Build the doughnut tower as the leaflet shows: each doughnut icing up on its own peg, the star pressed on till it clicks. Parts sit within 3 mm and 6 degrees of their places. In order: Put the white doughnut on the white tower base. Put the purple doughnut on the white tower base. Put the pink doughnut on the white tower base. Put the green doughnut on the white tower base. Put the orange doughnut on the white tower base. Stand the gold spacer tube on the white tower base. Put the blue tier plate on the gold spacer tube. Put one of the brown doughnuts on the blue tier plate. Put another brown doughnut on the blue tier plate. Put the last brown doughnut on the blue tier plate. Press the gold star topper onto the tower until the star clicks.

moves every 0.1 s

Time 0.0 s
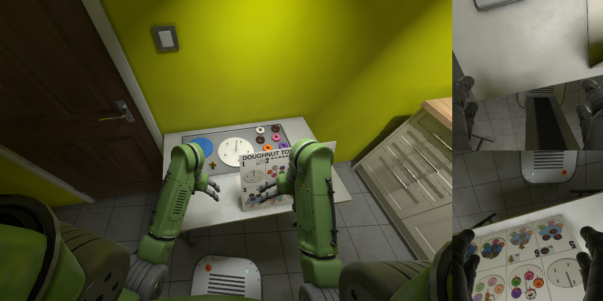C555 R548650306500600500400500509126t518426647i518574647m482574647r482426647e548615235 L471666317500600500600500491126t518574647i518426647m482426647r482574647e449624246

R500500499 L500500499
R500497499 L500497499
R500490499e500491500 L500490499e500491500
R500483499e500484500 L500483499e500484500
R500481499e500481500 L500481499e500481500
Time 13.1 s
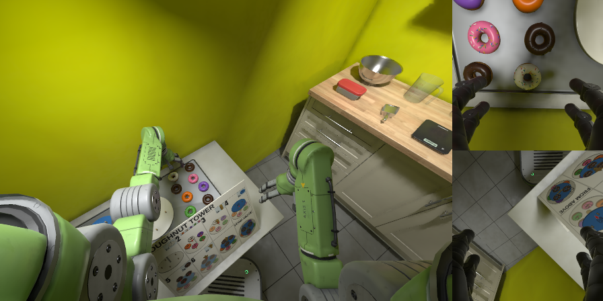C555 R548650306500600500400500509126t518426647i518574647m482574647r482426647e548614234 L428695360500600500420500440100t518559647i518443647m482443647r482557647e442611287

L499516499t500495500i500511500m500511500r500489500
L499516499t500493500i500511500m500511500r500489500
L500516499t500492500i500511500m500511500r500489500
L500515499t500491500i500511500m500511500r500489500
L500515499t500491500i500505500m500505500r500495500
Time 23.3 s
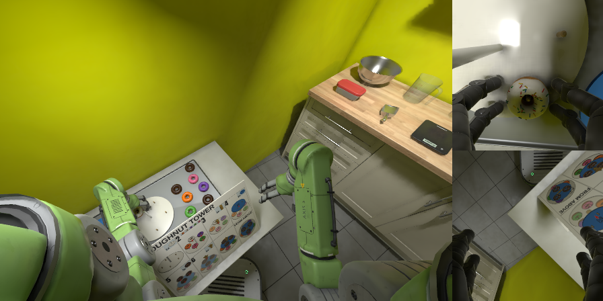C555 R548650306500600500400500509126t518426647i518574647m482574647r482426647e548615234 L393713313500600500425500434060t519537647i518461646m482461647r482537647e441622259

L500491498i500503500m500503500
L500485499m500501500
L502481500
L503479502
L506480505499500500500
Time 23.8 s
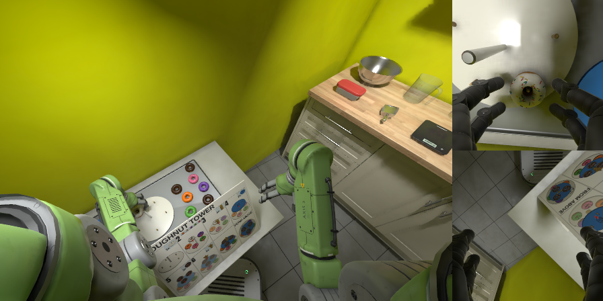C555 R548650306500600500400500509126t518426647i518574647m482574647r482426647e548615234 L394706313500600500425500434057t519537647i518463646m482463647r482537647e442619257

L513484513
L520490520t500499500i500501500m500501500r500499500
L526495526500502499500
L530498529
L534500526500502500500
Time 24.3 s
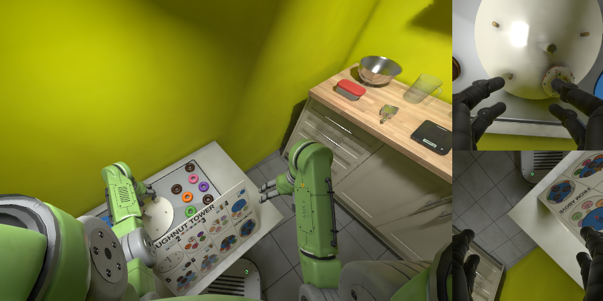C555 R548650306500600500400500509126t518426647i518574647m482574647r482426647e548615234 L405701324500600499424499435056t519536647i518464647m482464647r482537647e443619260

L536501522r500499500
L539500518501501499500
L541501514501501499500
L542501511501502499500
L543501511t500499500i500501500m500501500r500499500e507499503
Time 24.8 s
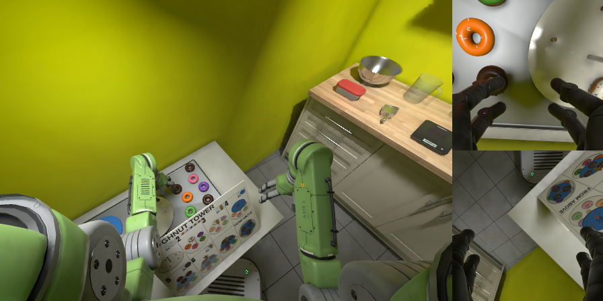C555 R548650306500600500400500509126t518426647i518574647m482574647r482426647e548615234 L425702333499600499423499437056t519536647i518464647m482464647r482536647e446620262

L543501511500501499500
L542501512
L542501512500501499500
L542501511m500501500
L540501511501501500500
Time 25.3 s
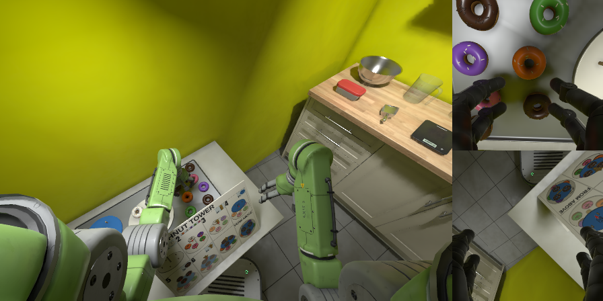C555 R548651306500600500400500509126t518426647i518574647m482574647r482426647e548615234 L447703339500600499422499438054t519535647i518464647m482465647r482535647e449621265

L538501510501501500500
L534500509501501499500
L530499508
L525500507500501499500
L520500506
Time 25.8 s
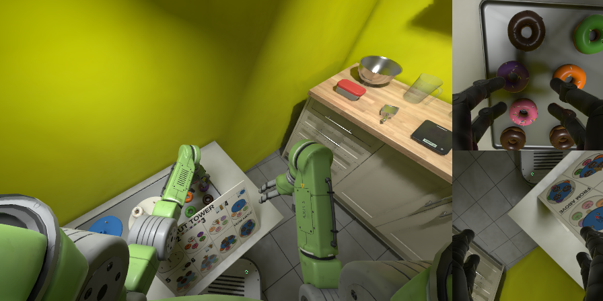C555 R548651306500600500400500509126t518426647i518574647m482574647r482426647e548615234 L464703344499600499421499439054t519535647i518465647m482465647r482535647e453622271

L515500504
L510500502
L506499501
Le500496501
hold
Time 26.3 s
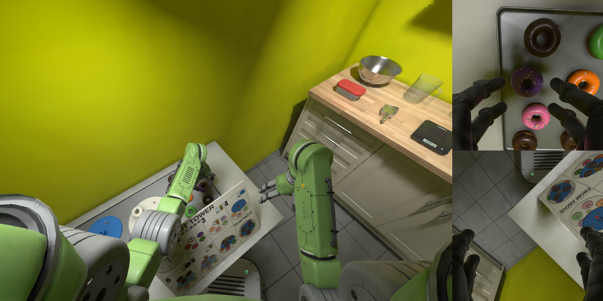C555 R548651306500600500400500509126t518426647i518574647m482574647r482426647e548615234 L469703346500600499420499440054t519535647i518465647m482465647r482535647e455621273

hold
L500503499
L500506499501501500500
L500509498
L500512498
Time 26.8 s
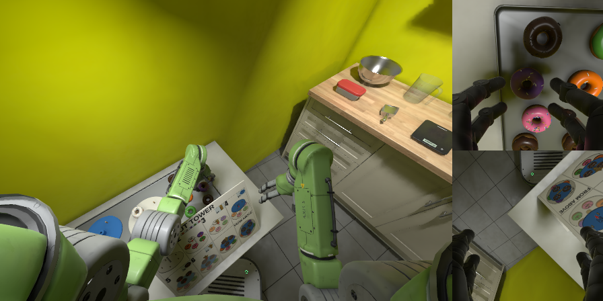C555 R548651306500600500400500509126t518426647i518574647m482574647r482426647e548615234 L469706346500600500420500440054t519535647i518465647m482465647r482535647e455622273

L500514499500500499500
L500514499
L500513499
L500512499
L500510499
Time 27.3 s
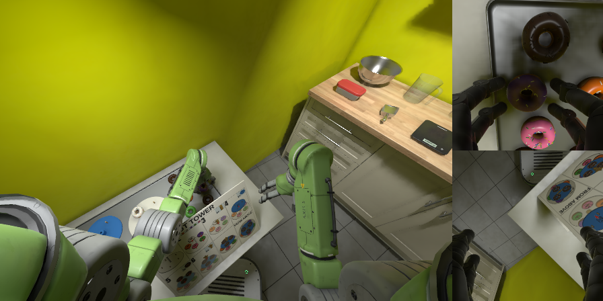C555 R548651306500600500400500509126t518426647i518574647m482574647r482426647e548615234 L469713346501600499420500440054t519535647i518465647m482465647r482535647e455624274

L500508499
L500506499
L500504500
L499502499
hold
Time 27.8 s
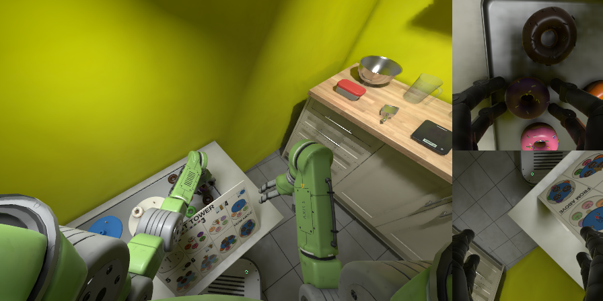C555 R548651306500600500400500509126t518426647i518574647m482574647r482426647e548615234 L469716346501600500420500440054t519535647i518465647m482465647r482535647e455625275

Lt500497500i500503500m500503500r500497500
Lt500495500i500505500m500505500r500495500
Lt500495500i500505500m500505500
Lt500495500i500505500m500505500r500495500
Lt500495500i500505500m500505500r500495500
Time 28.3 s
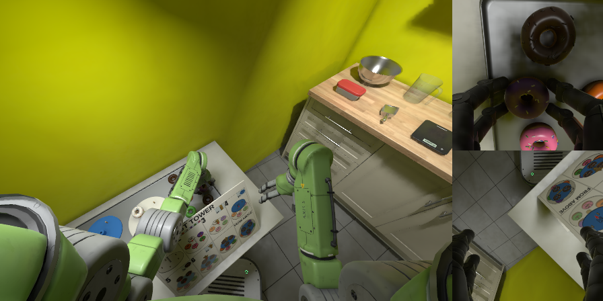C555 R548651306500600500400500509126t518426647i518574647m482574647r482426647e548615234 L469716346501600500420500440043t519529647i518470647m482470647r482531647e455625275

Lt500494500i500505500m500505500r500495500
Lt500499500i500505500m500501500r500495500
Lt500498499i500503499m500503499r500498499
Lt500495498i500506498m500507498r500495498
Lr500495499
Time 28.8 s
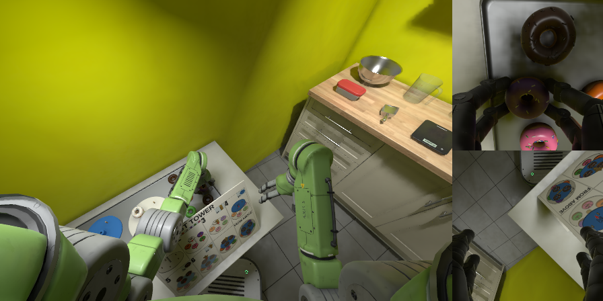C555 R548651306500600500400500509126t518426647i518574647m482574647r482426647e548615234 L469716346501600500420500440038t519527647i518473646m482472647r482527646e455625275

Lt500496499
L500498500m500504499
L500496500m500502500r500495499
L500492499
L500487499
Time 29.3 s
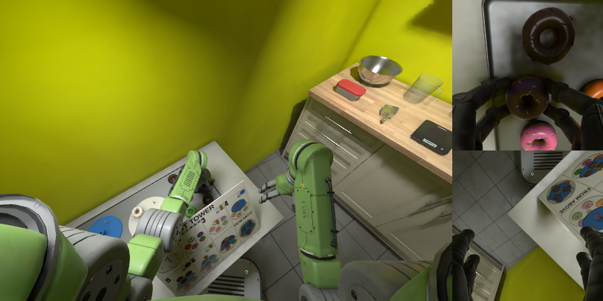C555 R548651306500600500400500509126t518426647i518574647m482574647r482426647e548615234 L469715346501600500420500440034t519524646i518474646m482475646r482526646e455625275

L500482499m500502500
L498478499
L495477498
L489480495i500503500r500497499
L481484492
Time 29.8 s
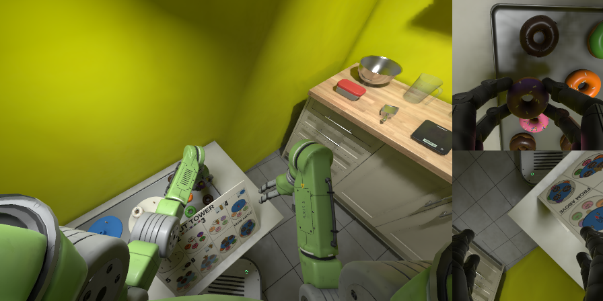C555 R548651306500600500400500509126t518426647i518574647m482574647r482426647e548615234 L467704345501600500420501440033t519523646i518474646m482476646r482526646e454622271

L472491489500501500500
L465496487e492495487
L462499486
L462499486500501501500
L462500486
